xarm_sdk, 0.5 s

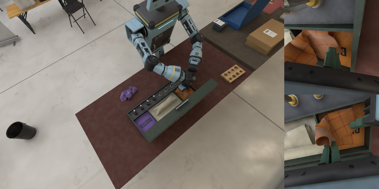R 585 -172 909, 0 0 -100, 0 100 0, 3. L 562 -90 841, 28 -46 -84, 39 85 -34, 0. Base. Camera 887 -754 2036, -40 21 -89, 60 79 -9
right.set_servo_cartesian([585.4, -172.0, 908.9, 180.0, 0.0, 180.0])
right.set_gripper_position(21)
left.set_servo_cartesian([562.1, -89.8, 840.6, -158.1, 25.1, 164.9])
left.set_gripper_position(0)
base.move(0.0, 0.0, 0.0)

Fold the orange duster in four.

right.set_servo_cartesian([585.4, -172.0, 908.8, 180.0, 0.0, 180.0])
right.set_gripper_position(1)
left.set_servo_cartesian([563.3, -89.7, 828.3, -158.1, 25.1, 164.9])
base.move(0.0, 0.2, 0.0)
